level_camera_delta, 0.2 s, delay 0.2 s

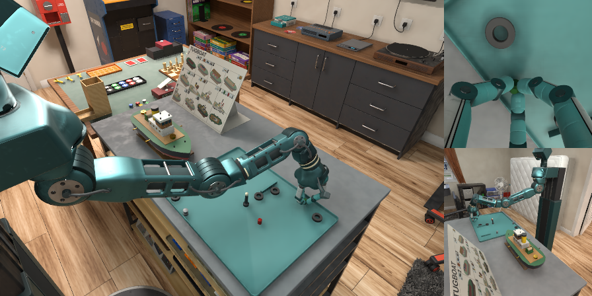R 272 718 620, 0 100 0, -94 0 34, 8, tips 0 -15 152, 7 4 152, -12 7 152. Base. Camera 1586, 0 63 78, 100 0 0

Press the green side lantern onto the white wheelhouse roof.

R494501495500500500498t500500500i500500500m500499500 B500500500
